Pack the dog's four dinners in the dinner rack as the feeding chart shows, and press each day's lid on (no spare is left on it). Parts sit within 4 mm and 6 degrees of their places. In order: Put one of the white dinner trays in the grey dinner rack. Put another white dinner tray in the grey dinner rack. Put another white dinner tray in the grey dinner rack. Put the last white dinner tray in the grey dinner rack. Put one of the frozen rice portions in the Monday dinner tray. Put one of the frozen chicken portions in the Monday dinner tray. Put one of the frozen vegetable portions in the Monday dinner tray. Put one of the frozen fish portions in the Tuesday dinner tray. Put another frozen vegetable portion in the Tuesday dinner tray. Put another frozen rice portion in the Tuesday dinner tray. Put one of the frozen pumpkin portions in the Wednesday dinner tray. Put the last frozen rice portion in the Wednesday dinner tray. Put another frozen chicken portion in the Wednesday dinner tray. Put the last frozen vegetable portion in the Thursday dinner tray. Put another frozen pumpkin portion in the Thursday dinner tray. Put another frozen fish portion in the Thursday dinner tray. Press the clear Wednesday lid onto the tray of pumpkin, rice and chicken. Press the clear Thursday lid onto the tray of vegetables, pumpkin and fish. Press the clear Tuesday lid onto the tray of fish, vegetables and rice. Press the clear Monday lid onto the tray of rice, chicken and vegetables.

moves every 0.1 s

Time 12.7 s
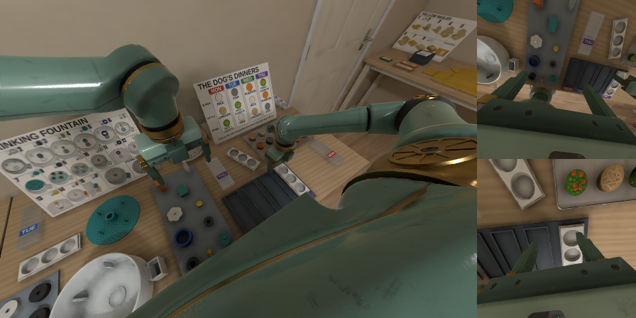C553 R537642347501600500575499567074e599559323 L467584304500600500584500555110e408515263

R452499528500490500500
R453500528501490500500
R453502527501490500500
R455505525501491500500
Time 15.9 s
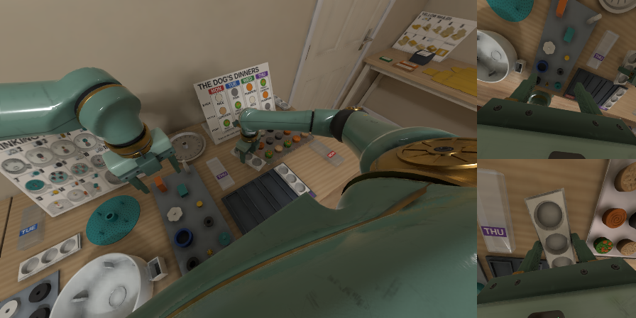C553 R510645360500600501562499579058e574572331 L452589299500600500574500568074e397518254

R533493460499510500500 L450515484500484500500
R533497459499510500500 L448514484500484501500
R533500458499510500500 L448513484500485501500
R532501458499510499500 L449513484499485500500
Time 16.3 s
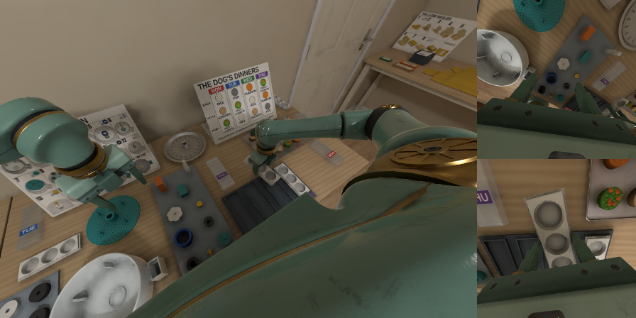C553 R524643343500600501573499569058e591566326 L430595292500600500556500583074e383522239

R532502459499510499500 L450514484499484500500
R531505462499510500500 L450515485500484501500
R526509469499509500500 L451516486500485501500
R519512477500506500500 L450516487500485501500
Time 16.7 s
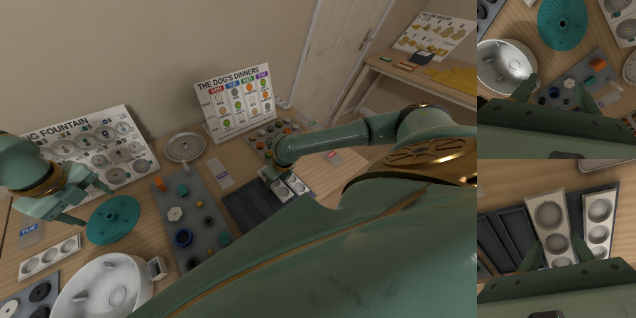C553 R537646326500600500582499557058e601561320 L405603285501600500532500595074e375526224

R511511488500503500500 L450516486500484501500
R504509496 L450516485500484500500
R501506500 L449516484500484500500
L449515485500484501500
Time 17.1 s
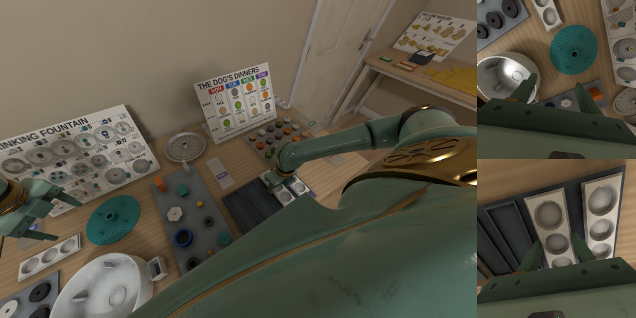C553 R539650324500600500583500555058e603561318 L383610278501600500509500600074e372531212

L450515485500484501500
L450515485500485501500
L450514485500485501500
L451514485500484500500
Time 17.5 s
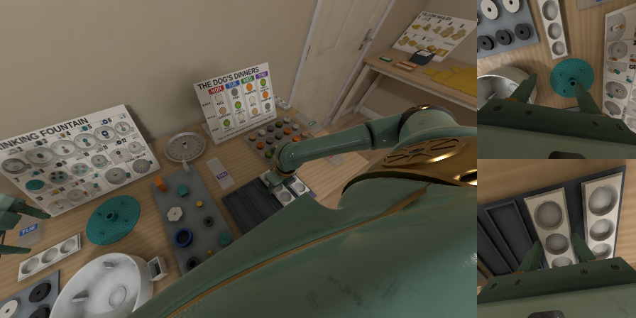C553 R539650324500600500583500556058e603561318 L365615273500600500488500599074e371535205

L452517485500484500500
L453522485500484501500
L457529488500485501500
L464536492500485501500
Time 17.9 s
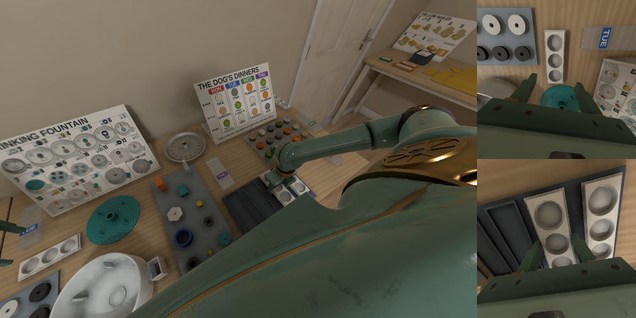C553 R539649324500600500583500556058e603561318 L342627266501600499463501593074e371541206

L476542495500485501500
L487543498501486501500
L496538499501489501500
L500530500501493501500
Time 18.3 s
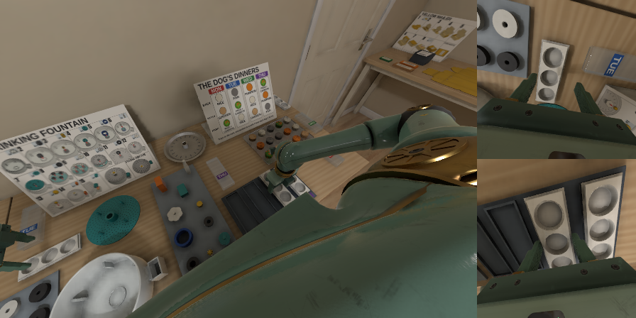C553 R539650324500600500583500556058e603561318 L337644264501600500446501584074e373552212

L502519501
L502510501500499500500
hold
L501501501
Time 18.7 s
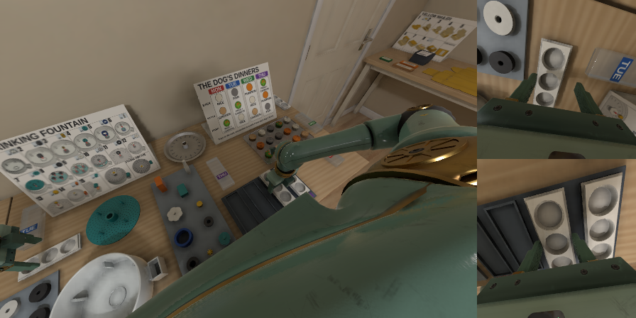C553 R539650324500600500583500556058e603561318 L337648264501600500445501583074e374556214

hold
L500500500
hold
R500501500
R500504500
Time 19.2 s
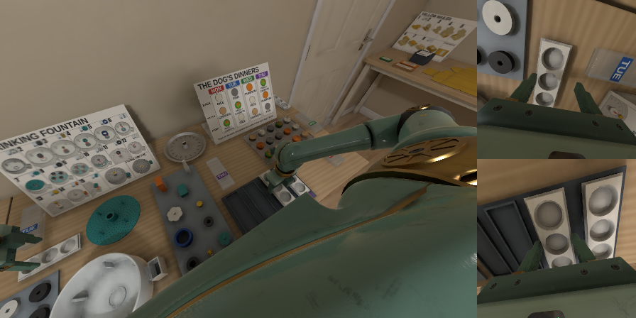C553 R539650324500600500583500556058e602561318 L337649264500600500445500583074e374556215

R501505500500501499500
R501505500
R500505500500500500500
R500505500
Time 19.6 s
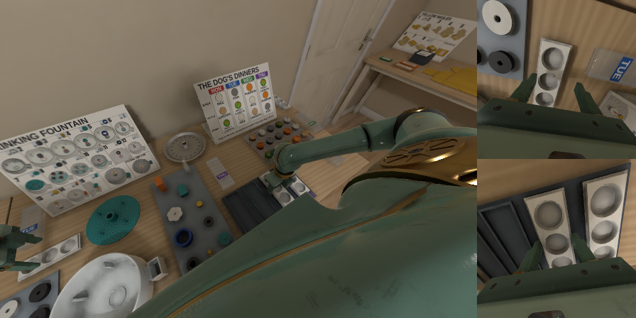C553 R539653324501600500583499555058e602563318 L337649264500600500445500583074e374556215

R500505500
R500504500
R500502500
hold
hold
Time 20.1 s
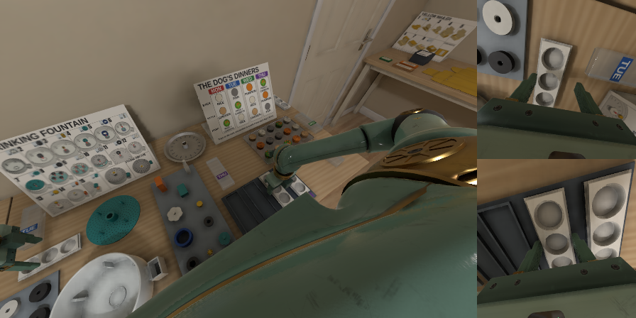C553 R539654325501600500583499555058e601564319 L337649264500600500445500583074e374556215

L508503499
L514507498
L513509498
L509510498
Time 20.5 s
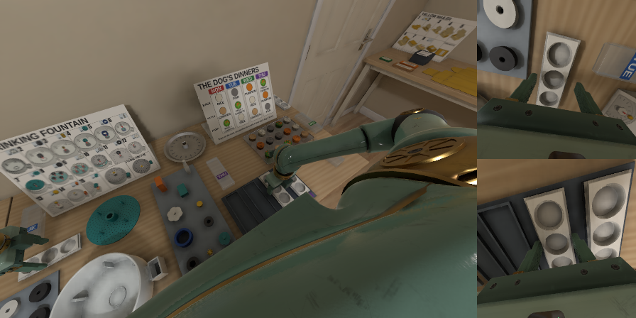C553 R539654325501600500583499555058e601564319 L341651264500600500445500583074e374556213

L505511498
L502511499
L500508500
R501500500500500500515 L500504500500500500474
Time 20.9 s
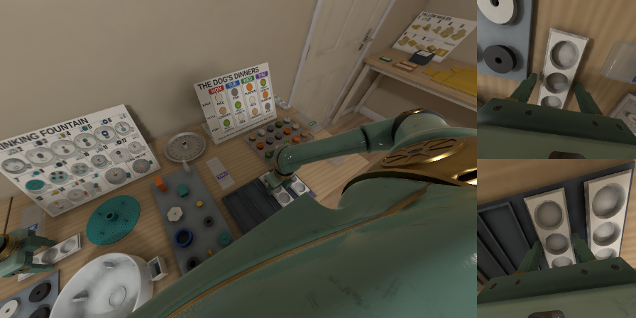C553 R539654325501600500583499555058e601564318 L343655263501600500445501583074e375559214

R501500500500500500511 L500502500
hold
hold
R499499499 L500499499
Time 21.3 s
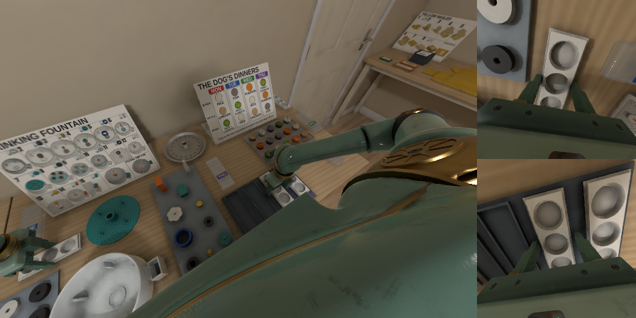C553 R539654325501600500583499555069e601563318 L343656263501600500445501583058e375559214

R500493499 L500493499
R501484500 L500483500501501501500
R502474500 L501470500501507500500
R502465501 L503460499500514500500
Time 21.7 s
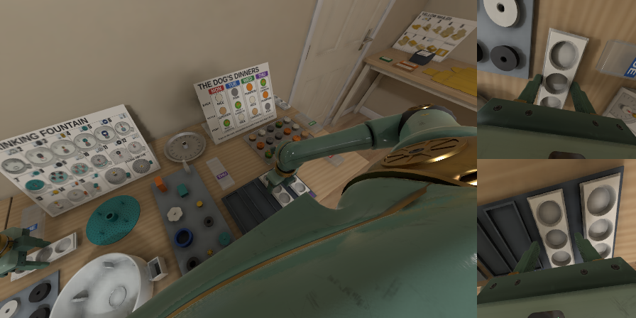C553 R539649324501600500583499555069e603560318 L343651263500600500446499584058e373554210

R502457505 L509453501499521500500
R504454512 L517450503499526500500
R506459523 L530456506499528499500e496472488
R508467533 L542466509499529499500e498478493
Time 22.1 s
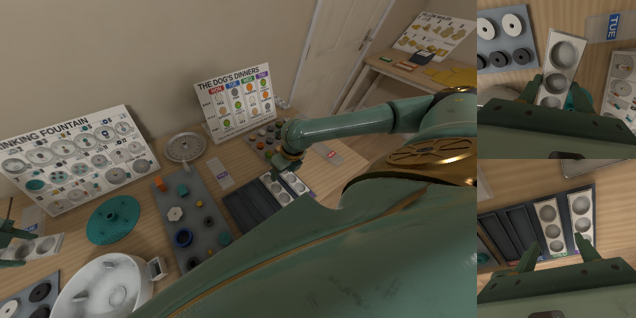C553 R541629330501600501583499555069e607549318 L350629265499600500481499598058e371542203

R511477541 L550480510499529499500e500485497
R512486544 L554491511500529499500e500492504
R512492542 L556498512500529499500e501495513
R511495536 L556500512499529500500
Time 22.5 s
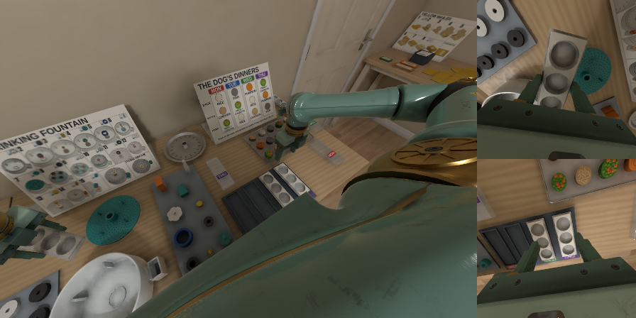C553 R545623348501600500583500555069e607547318 L372625270500600500524500597058e371538205

R508495527 L556499513500529500500
R504499517 L556501511500529499500
R502499509 L556500512500529499500
L556500512500529499500
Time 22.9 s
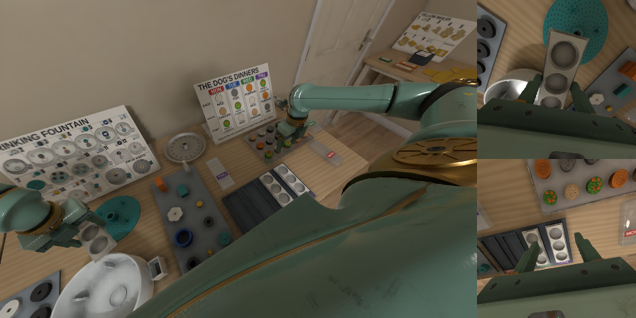C553 R548622356501600500583500555069e606548319 L396625276500600500563500578058e372537216

R500499500 L556500512500529499500
L555500511500528500500
L556499510500528500500
L556498510500528499500
